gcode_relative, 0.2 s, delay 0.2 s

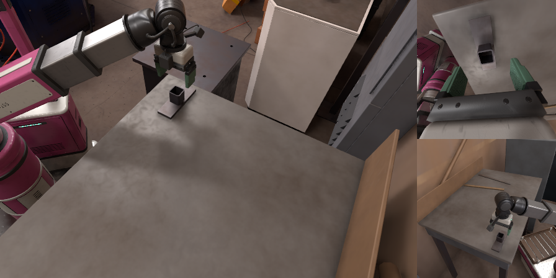R 40 673 111, 1 4 -100, 71 71 3, 86. Camera 665 564 656, -56 21 -80, 26 96 6

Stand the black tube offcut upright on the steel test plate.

G91 G1 X0.1 Y0.5 Z5.4 A0.4 B-0.1 C0.0 S93.9
